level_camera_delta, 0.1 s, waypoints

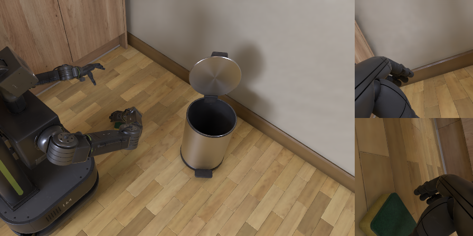R -217 1456 1091, 5 91 41, -99 -1 14, 81, tips 13 -10 103, 18 89 104, 3 90 105, -11 90 102, -24 88 86. L -333 1234 1229, 51 85 16, -37 38 -85, 81, tips 13 10 103, 18 -89 104, 3 -90 105, -11 -90 102, -24 -88 86. Camera 1518, 6 79 61, 100 -8 0

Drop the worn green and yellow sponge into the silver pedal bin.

R499522510499499502500t500500500i500500500m500500500r500500500l501499500 L500500500t500500500
